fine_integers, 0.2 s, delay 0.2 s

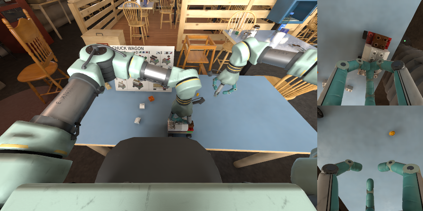R 534 -346 849, 0 0 -100, 73 -69 0, 40, tips 0 -28 133, 24 14 133, -25 14 133. L 371 -107 819, -2 -5 -100, -70 -71 5, 0, tips 0 6 132, 6 -3 132, -5 -4 132. Base. Head 0 52. Camera 100 -2 1283, 62 0 -79, 0 -100 0
53443,-34569,84935,28845,12444,55,4028,0,-2836,13329,2400,1390,13289,-2456,1412,13295,37097,-10712,81881,28568,-11738,46,0,0,588,13201,585,-324,13183,-520,-364,13205,0,0,0,-8,9006

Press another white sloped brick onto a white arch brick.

53511,-34574,84882,28837,12444,31,4035,0,-2791,13336,2420,1382,13280,-2393,1381,13320,37114,-10658,80603,28594,-11751,-17,20,0,-387,12552,-670,417,12197,785,473,12158,5,2,-4,16,9001
